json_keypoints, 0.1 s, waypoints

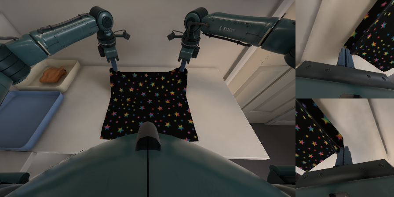R 566 -170 910, 6 -2 -100, 92 -39 6, 2. L 571 164 912, 7 2 -100, -93 -35 -7, 2. Base. Head 0 52. Camera 105 0 1251, 62 0 -78, 0 -100 0
{"right": {"points": [558.9, -167.6, 1030.0, 555.8, -166.2, 909.6, 575.8, -174.8, 910.9]}, "left": {"points": [563.5, 161.7, 1031.7, 561.3, 160.6, 911.2, 581.6, 168.3, 912.8]}, "base": [0.0, 0.0, 0.000], "head": [0.001, 0.900]}

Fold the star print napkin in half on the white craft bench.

{"right": {"points": [531.9, -167.4, 1045.5, 533.2, -167.7, 925.0, 553.8, -173.3, 927.1]}, "left": {"points": [538.0, 162.2, 1045.6, 538.3, 161.5, 925.0, 561.0, 166.4, 927.3]}, "base": [0.4, -0.1, 0.000], "head": [0.003, 0.898]}
